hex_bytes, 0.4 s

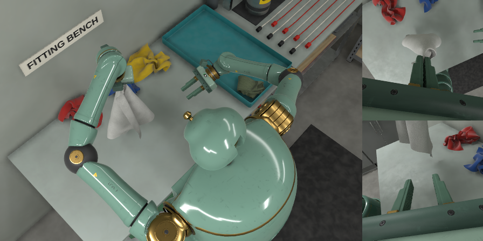R 32 1355 906, -79 41 -45, -49 0 87, 37. L -207 1088 751, -4 97 25, 99 0 16, 2. Base. Camera 2330, 1 87 49, 100 -1 0

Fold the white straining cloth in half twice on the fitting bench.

8057D37CD744821850AA48AE8818348BF80A57BFFF800800800
